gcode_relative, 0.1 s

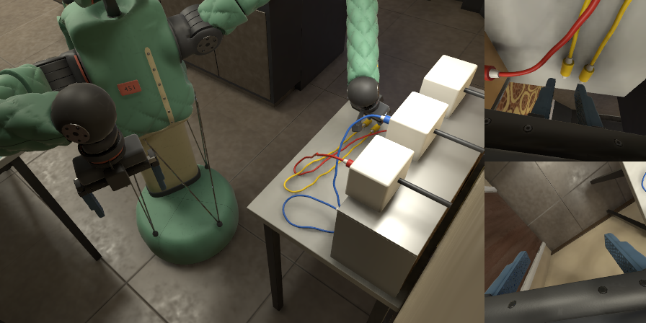R 727 -135 412, 0 0 -100, 0 100 0, 110. L 542 638 67, -14 48 -87, -96 -27 0, 30. Base. Camera 1216 -80 974, -62 22 -76, 44 89 -10

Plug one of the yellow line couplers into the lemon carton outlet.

T2 G91 G1 X0.1 Y2.4 Z-11.3 A0.0 B0.1 C-0.8 S29.5
